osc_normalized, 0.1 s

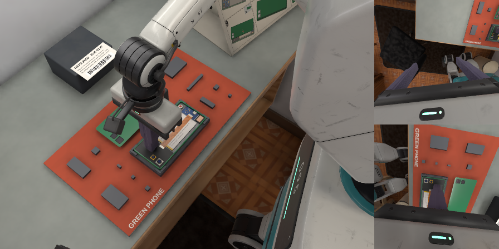R 418 -74 39, 0 1 -100, 96 -28 0, 0. L 352 283 235, 0 0 -100, 0 -100 0, 128. Camera 229 229 709, 17 -48 -86, -93 -37 2

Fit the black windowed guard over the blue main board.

[0.000, 0.000, 0.000, 0.000, 0.000, 0.000, 1.00, 0.000, 0.000, 0.000, 0.000, 0.000, 0.000, -1.00]
